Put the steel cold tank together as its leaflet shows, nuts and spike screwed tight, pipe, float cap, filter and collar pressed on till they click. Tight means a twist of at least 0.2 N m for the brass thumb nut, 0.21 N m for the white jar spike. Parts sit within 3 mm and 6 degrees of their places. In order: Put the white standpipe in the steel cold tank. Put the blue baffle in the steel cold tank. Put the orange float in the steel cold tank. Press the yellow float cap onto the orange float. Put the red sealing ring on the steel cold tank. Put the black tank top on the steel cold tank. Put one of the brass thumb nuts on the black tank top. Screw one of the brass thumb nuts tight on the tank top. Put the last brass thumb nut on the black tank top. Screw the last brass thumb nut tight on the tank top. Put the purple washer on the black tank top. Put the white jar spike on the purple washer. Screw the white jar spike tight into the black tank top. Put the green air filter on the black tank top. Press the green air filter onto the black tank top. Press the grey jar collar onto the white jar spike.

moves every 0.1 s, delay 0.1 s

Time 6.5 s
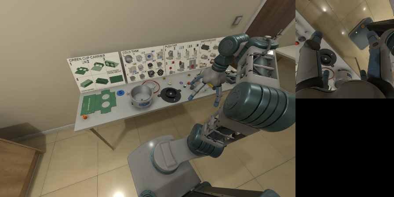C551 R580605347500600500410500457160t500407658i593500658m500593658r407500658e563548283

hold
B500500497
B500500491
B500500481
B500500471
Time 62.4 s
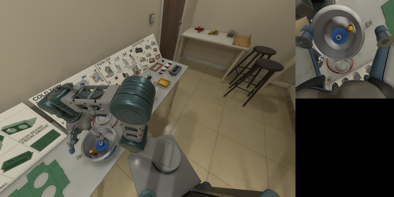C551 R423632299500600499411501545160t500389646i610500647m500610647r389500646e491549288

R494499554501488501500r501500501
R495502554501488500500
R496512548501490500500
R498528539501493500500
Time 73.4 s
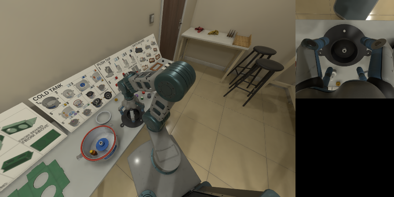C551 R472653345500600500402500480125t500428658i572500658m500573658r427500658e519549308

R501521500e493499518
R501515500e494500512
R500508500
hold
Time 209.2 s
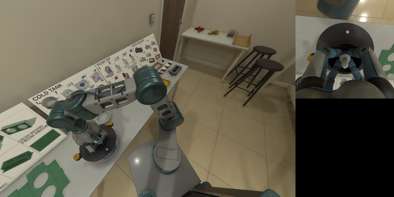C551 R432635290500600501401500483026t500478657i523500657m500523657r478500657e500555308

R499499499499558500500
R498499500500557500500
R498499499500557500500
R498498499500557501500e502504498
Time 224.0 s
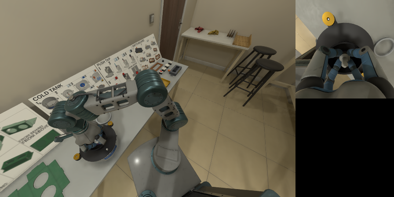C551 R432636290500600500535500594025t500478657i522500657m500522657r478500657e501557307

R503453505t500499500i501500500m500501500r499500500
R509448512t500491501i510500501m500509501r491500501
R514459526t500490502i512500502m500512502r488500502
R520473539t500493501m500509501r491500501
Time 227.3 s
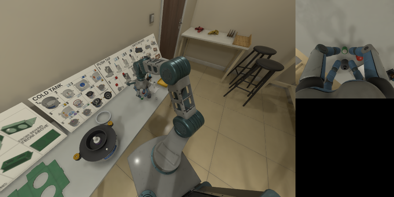C551 R487653390500600500544500590042t500469657i530500657m500530657r470500657e527561336

hold
R499512500
R499523500
R499526500
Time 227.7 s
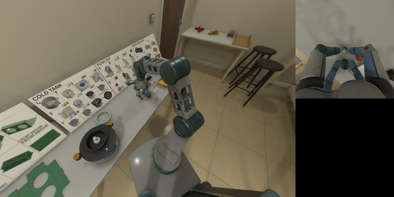C551 R487655390500600500544500590042t500469657i530500657m500530657r470500657e527561337

R499521500
R500512499
hold
R500500500
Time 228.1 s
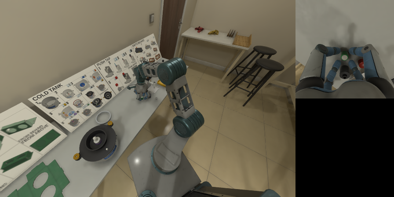C551 R487664389500600500544500590042t500469657i530500657m500530657r470500657e525563339

hold
hold
Rt500505500i496500500m500496500r505500500
hold
Rt500505500m500496500r505500500
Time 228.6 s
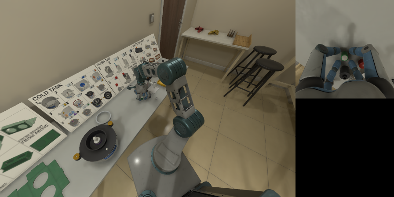C551 R487664390500600500544500590040t500470657i530500657m500530657r470500657e525563339

Rt500505500i496500500m500496500r505500500
Rt500505500i496500500m500496500r505500500
Rt500505500i496500500m500496500r505500500
Rt500505500i496500500m500496500r505500500
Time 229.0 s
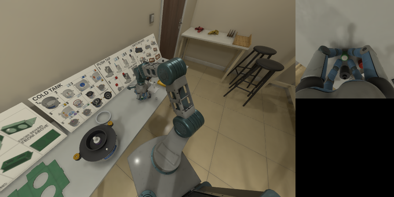C551 R487664390500600500544500590028t500477657i525500657m500525657r477500657e525563339

Rt500505500i496500500m500496500r505500500
Rt500505500i496500500m500496500r505500500
Rt500499500i499500500m500501500r500500499
Rt500503498i496500498m500495498r505500497
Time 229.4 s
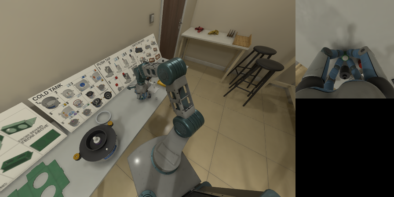C551 R487664390500600500544500590021t500482658i521500657m500522658r481500658e525563339

Rt500506496i491500496m500490495r510500495
Rt500509496i488500494m500487494r513500494
hold
hold
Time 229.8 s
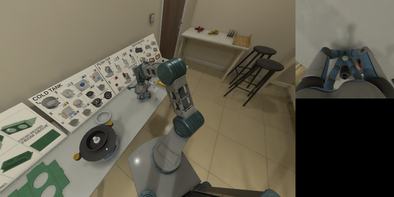C551 R487664390500600500544500590019t500483657i520500657m500521657r482500657e525563339

R498488496
R496475490
R491467477500498500500
R487468465500496500500
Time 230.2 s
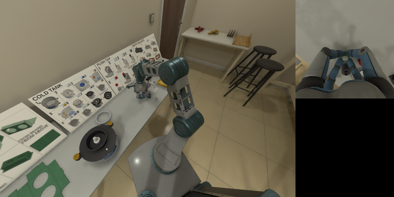C551 R486657387500600500544500590019t500483657i520500657m500521657r482500657e526561337

R484472457500494499500
R483476453500492499500
R482478452499491500500
R482479451499491500500
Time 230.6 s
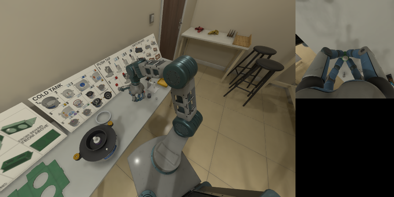C551 R479646369500600501535499594019t500483657i520500657m500521657r482500657e529555325

R483479451499491500500
R483479451499490500500
R483480451499490500500
R483481450499490499500e503498486
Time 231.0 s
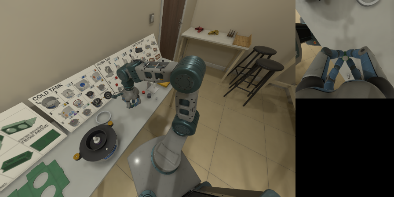C551 R472637348499600501522499598019t500483657i520500657m500521657r482500657e533551316

R482482450499490499500
R482481450499490500500
R481482451499490500500
R481482451499491500500
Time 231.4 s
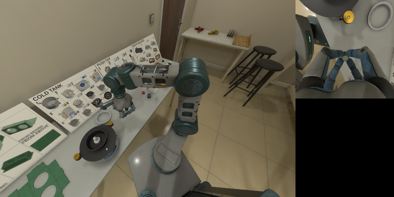C551 R465629328500600500508500600019t500483657i520500657m500521657r482500657e534550312

R483482450499491500500
R485483449499490500500
R485484449500490500500
R484486448500491500500e478499503
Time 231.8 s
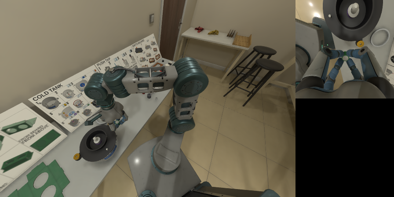C551 R458622306500600500494500600019t500483657i520500657m500521657r482500657e530550311

R482492448499492500500t500506497i491500496m500490495r509500496e472500503
R481501451499493500500i490500495m500489494r510500495e469501500
R485515459500495500500t500507497i489500495m500488494r511500495e471502496
R489526468t500506498i491500496m500490496r509500496
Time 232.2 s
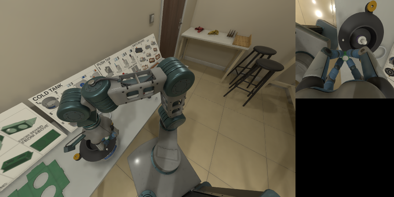C551 R451620285500600500483500599019t500483657i520500657m500520657r482500657e520549311

R493528482499499500500t500507497i490500495m500489495r510500495
R497522493i489500495m500488495
R499512500
Rt500506497i491500496m500490496r509500496
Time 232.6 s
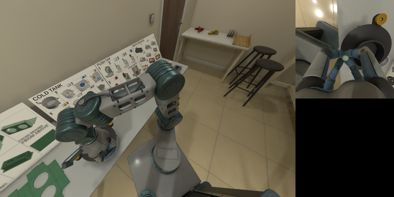C551 R448630279500600500481500598019t500483657i520500657m500520657r482500657e512550309

Rt500505498i493501497m500492497r507501497
Rm500492496
hold
R500501501
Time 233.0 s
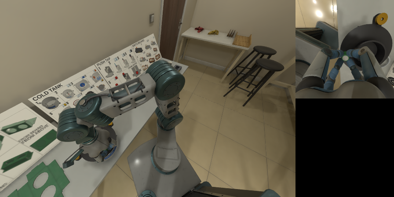C551 R448630279500600500481500598019t500483657i520500657m500521657r482500657e512550309

R499503502
R499505502
R499506501
R500505501
